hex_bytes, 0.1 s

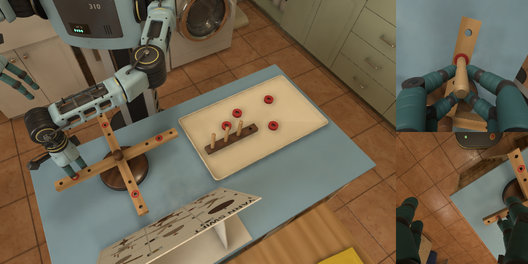R -529 582 526, 0 100 0, 100 0 -6, 112, tips 19 -66 131, 19 66 131, -19 66 131, -19 -66 131. L -369 762 375, 0 100 0, -67 0 74, 7, tips 19 11 131, 19 -12 130, -19 -4 130, -19 6 130. Base. Camera 1689, 0 83 55, 100 -1 0

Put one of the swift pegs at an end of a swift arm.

8008008008008008000008008008008008008008008008008008008008017FF7F4800800800FFF800800800800800800800800800800800800800800800
